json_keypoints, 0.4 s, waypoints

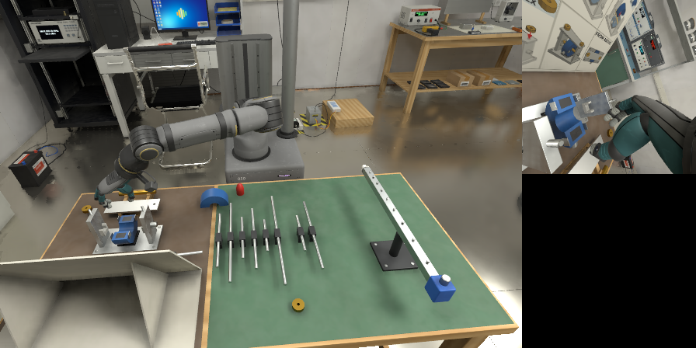R 413 -366 124, -30 -11 -95, 27 -96 2, 41, tips 13 13 105, 18 66 106, 4 66 105. Base. Camera 1023 -28 637, -80 5 -60, 8 100 -2
{"arm": {"points": [449.4, -353.3, 237.9, 404.8, -337.0, 123.6, 421.0, -395.6, 125.1], "thumb": [12.6, 12.5, 104.5], "index": [18.1, 65.9, 105.6], "middle": [3.6, 66.1, 105.4]}, "base": [0.0, 0.0, 0.000]}

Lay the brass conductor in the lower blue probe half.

{"arm": {"points": [368.1, -351.2, 230.6, 332.1, -348.6, 112.5, 373.2, -390.4, 113.6], "thumb": [12.6, 14.4, 104.6], "index": [18.1, 63.9, 105.3], "middle": [3.7, 64.7, 105.4]}, "base": [-0.1, 0.2, 0.000]}
